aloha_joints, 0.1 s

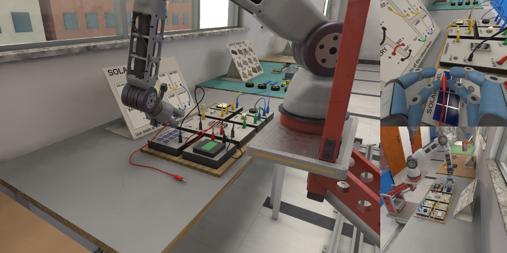R joints -28 52 117 -69 59 -98, 700 21 103, 20 -80 -56, -98 -21 -6, 22, tips 18 -20 130, 18 18 128, -18 12 146, -18 -11 146. Torso joints 496. Base. Camera 131 768 451, 50 -78 -37, -84 -54 -1
[-0.493, 0.906, 2.045, -1.210, 1.029, -1.717, 0.17, 0.018, -0.020, 0.130, 0.018, 0.018, 0.128, -0.018, 0.012, 0.146, -0.018, -0.011, 0.146, 0.496, 0.000, 0.000, 0.000]

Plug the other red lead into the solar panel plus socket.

[-0.458, 0.820, 2.150, -1.361, 0.874, -1.660, 0.18, 0.018, -0.020, 0.130, 0.018, 0.017, 0.128, -0.019, 0.004, 0.143, -0.020, -0.003, 0.143, 0.496, 0.000, 0.000, 0.000]
